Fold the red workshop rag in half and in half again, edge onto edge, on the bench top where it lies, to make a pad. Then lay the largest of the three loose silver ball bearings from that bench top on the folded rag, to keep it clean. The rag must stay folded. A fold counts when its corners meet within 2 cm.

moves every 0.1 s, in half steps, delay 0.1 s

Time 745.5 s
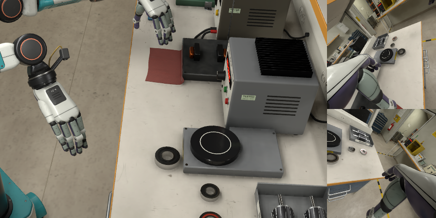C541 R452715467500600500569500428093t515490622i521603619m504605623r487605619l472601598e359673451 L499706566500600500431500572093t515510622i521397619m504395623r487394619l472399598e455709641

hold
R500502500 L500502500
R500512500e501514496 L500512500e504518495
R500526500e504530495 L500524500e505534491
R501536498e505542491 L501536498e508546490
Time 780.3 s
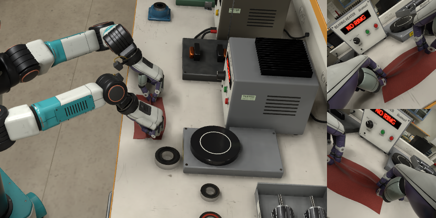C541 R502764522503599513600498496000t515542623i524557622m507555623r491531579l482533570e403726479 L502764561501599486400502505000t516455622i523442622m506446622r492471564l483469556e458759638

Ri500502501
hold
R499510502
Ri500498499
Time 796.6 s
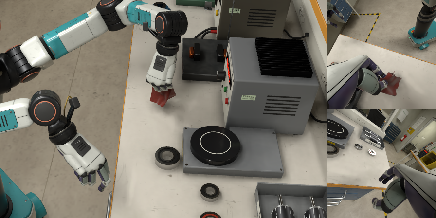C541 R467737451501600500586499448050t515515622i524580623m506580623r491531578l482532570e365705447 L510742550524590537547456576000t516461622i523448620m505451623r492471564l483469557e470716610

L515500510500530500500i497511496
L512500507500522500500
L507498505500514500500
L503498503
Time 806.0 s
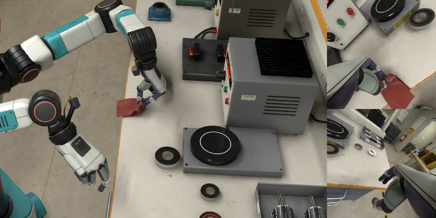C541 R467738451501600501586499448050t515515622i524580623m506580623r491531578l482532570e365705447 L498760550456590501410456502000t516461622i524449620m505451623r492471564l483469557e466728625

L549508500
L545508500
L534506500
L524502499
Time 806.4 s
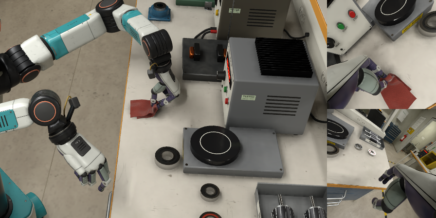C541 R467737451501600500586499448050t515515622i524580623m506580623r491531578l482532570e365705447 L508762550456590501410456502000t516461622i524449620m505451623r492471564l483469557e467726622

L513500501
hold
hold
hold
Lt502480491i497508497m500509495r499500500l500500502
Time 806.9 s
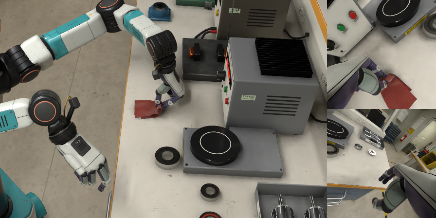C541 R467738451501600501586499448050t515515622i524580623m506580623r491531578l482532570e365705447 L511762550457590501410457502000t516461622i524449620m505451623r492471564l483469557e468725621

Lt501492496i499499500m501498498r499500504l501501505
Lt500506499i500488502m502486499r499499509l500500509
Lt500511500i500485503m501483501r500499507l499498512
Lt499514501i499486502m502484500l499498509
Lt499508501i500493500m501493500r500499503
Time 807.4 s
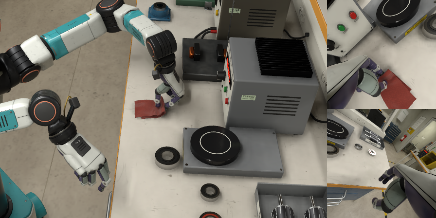C541 R467738451501600501586499448050t515515622i524580623m506580623r491531578l482532570e365705447 L511762550457590501410457502011t516465621i524439623m506439623r492470573l482469565e468725621

Lr499499503
L500500500r499499503l501499502
L503500499501500498500t500499500r500499502
L506500496500500496500
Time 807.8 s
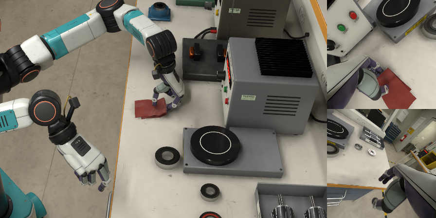C541 R467738451501600501586499448050t515515622i524580623m506580623r491531578l482532570e365705447 L511762550457590501410457502025t515473622i524433622m507433623r491469576l481468570e468725621

L511498494500500496500
L516496493500500496500i500499501m499500501
L520496493500500494500
L521494491500500489500i500501500
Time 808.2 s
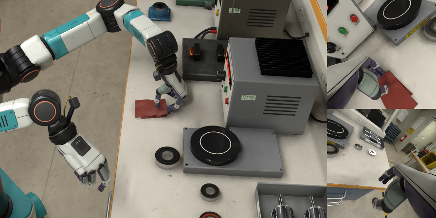C541 R467738451501600501586499448050t515515622i524580623m506580623r491531578l482532570e365705447 L513762548460592501408460502025t515472622i524432623m507432623r492468578l482468570e468723619

L514494492499500491500
hold
Lm501500499
hold
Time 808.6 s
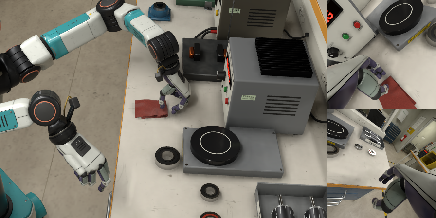C541 R467737451501600501586499448050t515515622i524580623m506580623r491531578l482532570e365705447 L517761547465594501407465503024t515472622i524433623m506433623r492468578l482468570e468722618

hold
L498494495500496477500
L497490492500494455500
L494490489499494446500
L495496490500494451500
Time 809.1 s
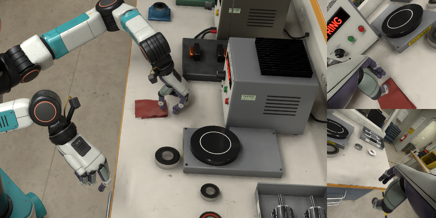C541 R467738451501600501586499448050t515515622i524580623m506580623r491531578l482532570e365705447 L517761546480598500402480500024t515472622i524433623m507433623r492468578l482468570e467724621

L497504492499496470500
L497510497500498489500
L500510500
L500506500
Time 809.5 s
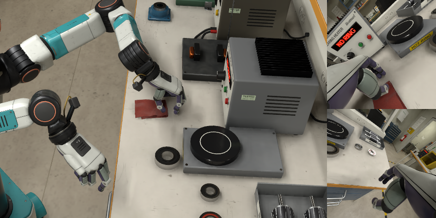C541 R467737451501600501586499448050t515515622i524580623m506580623r491531578l482532570e365705447 L517761544505600500400505497024t515472622i524433623m507433623r492468578l482468570e467726623

L504502501
L507500503
L510500502
L510500502
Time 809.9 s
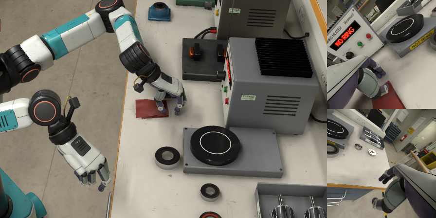C541 R467738451501600501586499448050t515515622i524580623m506580623r491531578l482532570e365705447 L518762545504600500400504497024t515472622i524433623m507433623r492468578l482468570e467727623

L512498502
L512498502e503504497
Le503506497
hold
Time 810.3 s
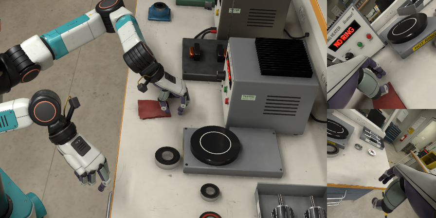C541 R467737451501600501586499448050t515515622i524580623m506580623r491531578l482532570e365705447 L521762545504600500400504497024t515472622i524433623m507433623r492468578l482468570e467727623

hold
hold
L504498500
L509500499
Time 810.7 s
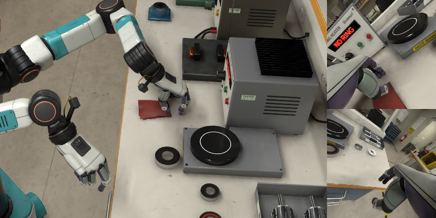C541 R467737451501600501586499448050t515515622i524580623m506580623r491531578l482532570e365705447 L521762545504600500400504497024t515472622i524433623m507433623r492468578l482468570e467727623

L510500502
L509498504
L506498502
hold
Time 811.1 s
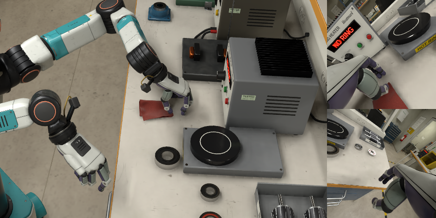C541 R467737451501600501586499448050t515515622i524580623m506580623r491531578l482532570e365705447 L523762545504600500400504497024t515472622i524433623m507433623r492468578l482468570e468727622

hold
L496498500
L490498498
L485498499
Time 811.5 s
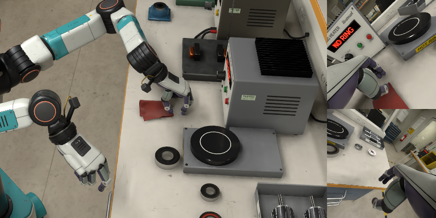C541 R467738451501600501586499448050t515515622i524580623m506580623r491531578l482532570e365705447 L523762545504600500400504497024t515472622i524433623m507433623r492468578l482468570e468727622

L487500499
L492500499
hold
hold
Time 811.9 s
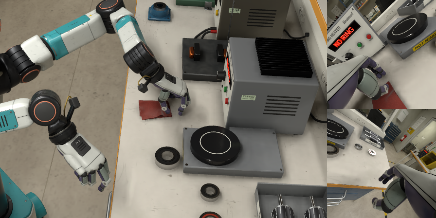C541 R467738451501600501586499448050t515515622i524580623m506580623r491531578l482532570e365705447 L521763545504600500400504497024t515472622i524433623m507433623r492468578l482468570e467727623

L499498502
hold
L500490500
L499482502
L495480509
L492486516
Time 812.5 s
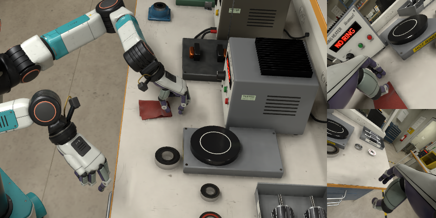C541 R467738451501600501586499448050t515515622i524580623m506580623r491531578l482532570e365705447 L521761545504600500400504497024t515472622i524433623m507433623r492468578l482468570e467726623

L490498520
L491508518
L496512511
L498512506
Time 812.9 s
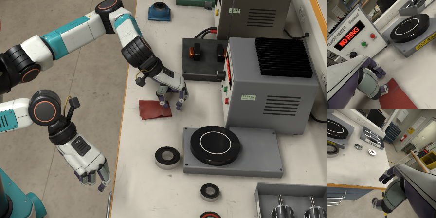C541 R467738451501600501586499448050t515515622i524580623m506580623r491531578l482532570e365705447 L519760548504600500400504497024t515472622i524433623m507433623r492468578l482468570e466730626

L499510502
L500508500
L504504500
L508500501
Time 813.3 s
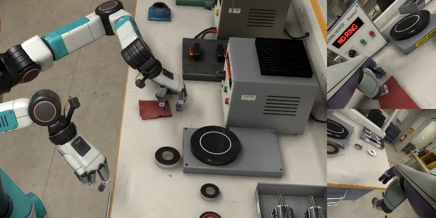C541 R467738451501600501586499448050t515515622i524580623m506580623r491531578l482532570e365705447 L519762549504600500400504497024t515472622i524433623m507433623r492468578l482468570e466732626

L512498502
L512498502
hold
hold
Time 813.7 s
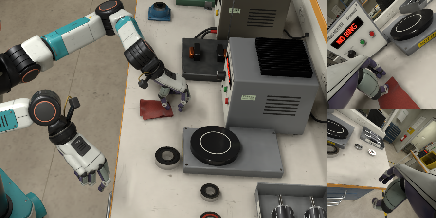C541 R467738451501600501586499448050t515515622i524580623m506580623r491531578l482532570e365705447 L521763549504600500400504497024t515472622i524433623m507433623r492468578l482468570e466731626

hold
hold
L499488502
L497478501
L487472495500500494500
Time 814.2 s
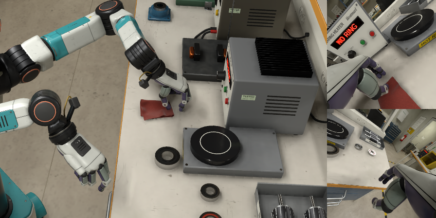C541 R467738451501600501586499448050t515515622i524580623m506580623r491531578l482532570e365705447 L521762549504600500400504497024t515472622i524433623m507433623r492468578l482468570e466731626

L471474491501498487500
L456482487502498484500
L445490481500498483500
L440498479501498481500
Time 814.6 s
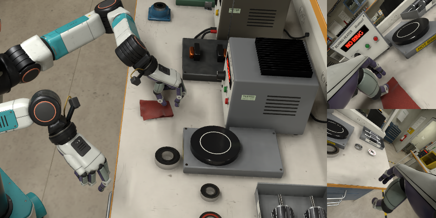C541 R467737451501600501586499448050t515515622i524580623m506580623r491531578l482532570e365705447 L516757548512599500401512496024t515472622i524433623m507433623r492468578l482468570e466729626

L439504481501498481500
L444510483500498483500
L455516485501498485500
L469518490502498490500
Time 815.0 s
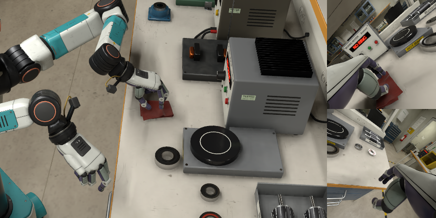C541 R467737451501600501586499448050t515515622i524580623m506580623r491531578l482532570e365705447 L504757543526596501404526495024t515472622i524433623m507433623r492468578l482468570e466726625

L484514496500498494500
L494508500
hold
hold
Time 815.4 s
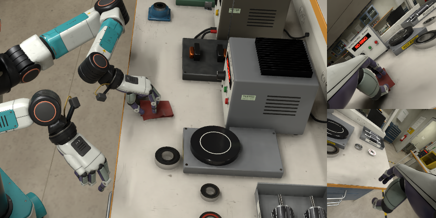C541 R467738451501600501586499448050t515515622i524580623m506580623r491531578l482532570e365705447 L500761542532595502405532494024t515472622i524433623m507433623r492468578l482468570e466724623

L500500500
hold
L497504503
L494508504
L497510503
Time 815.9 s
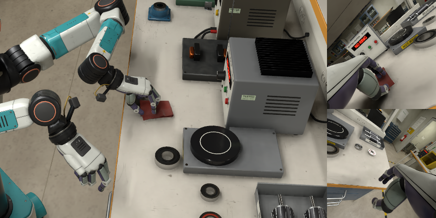C541 R467738451501600501586499448050t515515622i524580623m506580623r491531578l482532570e365705447 L499761542532595502405532494024t515472622i524433623m507433623r492468578l482468570e467725623

L497508501
L497506501t500501500
hold
L501504496t500503501
